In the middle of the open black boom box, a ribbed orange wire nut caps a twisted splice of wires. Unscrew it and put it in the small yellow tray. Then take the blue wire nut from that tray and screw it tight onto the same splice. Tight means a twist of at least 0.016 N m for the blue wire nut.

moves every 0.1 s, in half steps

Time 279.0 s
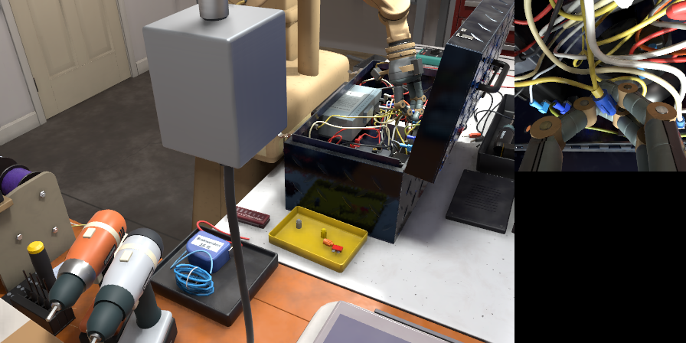C533 R577624491516590461580511559000t500500620i510504621m490501622e524544524

hold
hold
Rt500499499i500501500m500499499
Rt500491501i500507501m500507500
Rt500485502i500511502m500513501
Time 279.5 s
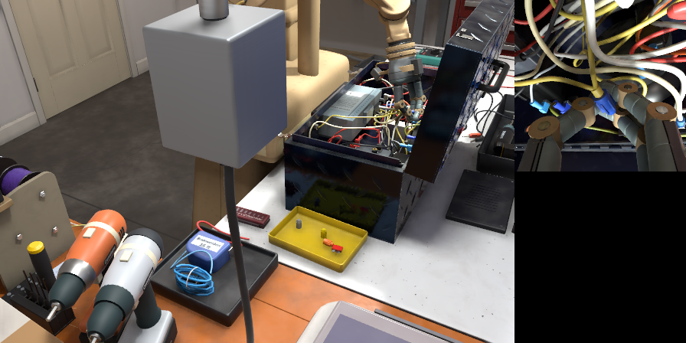C533 R577624491516590461580511559000t500498620i510505621m490502622e524543524

Rt500485502m500514501
Ri500507501
hold
hold
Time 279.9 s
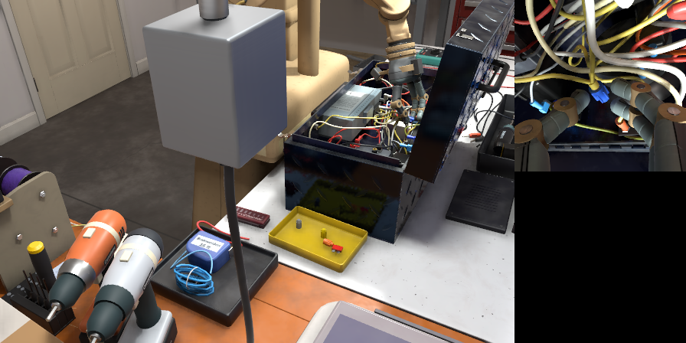C533 R577624491516590461580511559018t500484622i510515623m490515623e524543524

R496500499501500498500
R495500497516500489500
R493498496533498478500
R492498494542498474500
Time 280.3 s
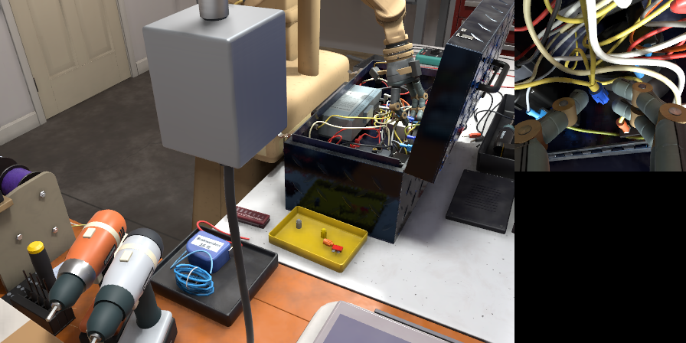C533 R577624491524593472580498560019t500483622i510516623m490516623e521541521

R494500493542498472500
R494500493542500472500
R494500493542500472500
R495502495544498471500
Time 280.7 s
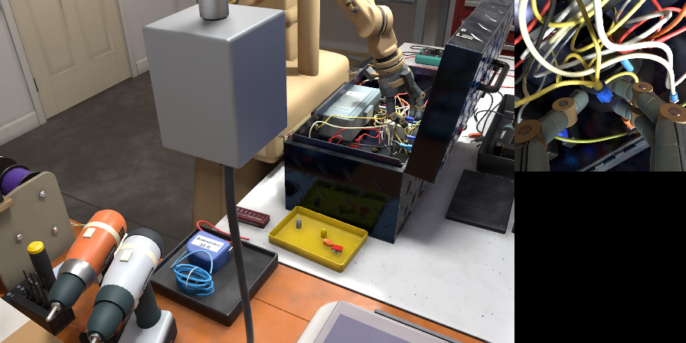C533 R576624490542591502576463554019t500483622i510516623m490516623e516541512

R497502497544498471500
R497502497541498470500
R496502495541498470500
R496502495542498472500
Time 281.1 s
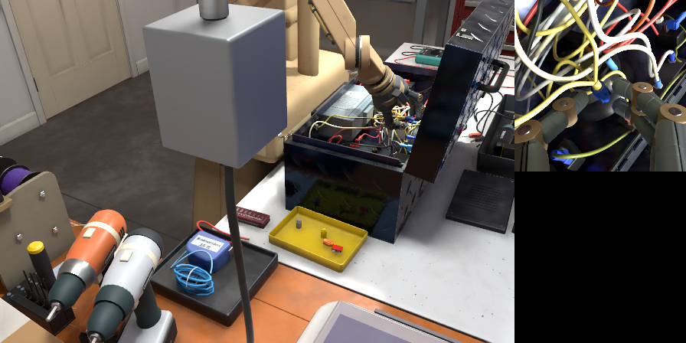C533 R576625489560574530564433537019t500483622i510516623m490516623e513547501

R497504497542498472500
R495506497542498472500
R495504497540498472500
R496502499526500480500
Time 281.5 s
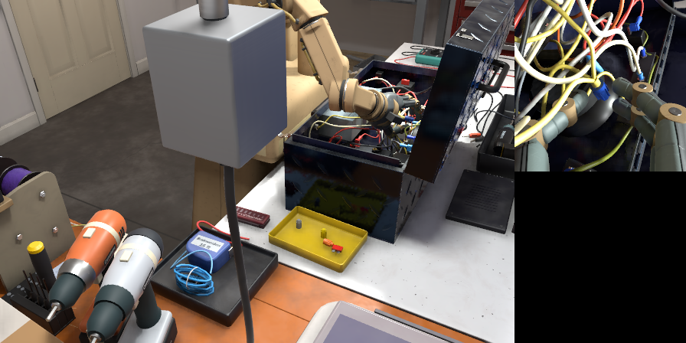C533 R576625489571551549550415517019t500483622i510516623m490516623e512561492

hold
R496500501502500499500
hold
R498498501
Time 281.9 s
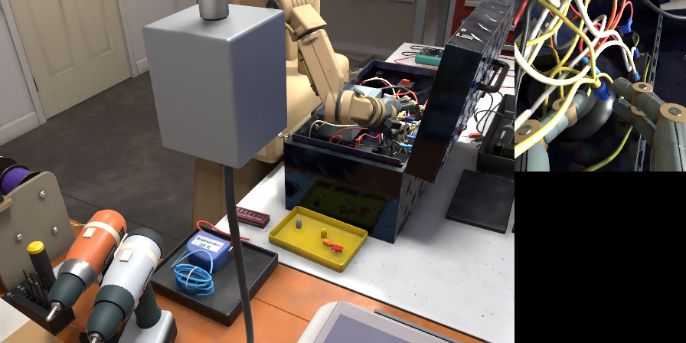C533 R576625489574543552545411510019t500483622i510516623m490516623e512563490

R498498501t500502500i500498500m500497500
Rt500505500i500495500m500495500
Rm500495500
Rt500505500i500495500m500495500
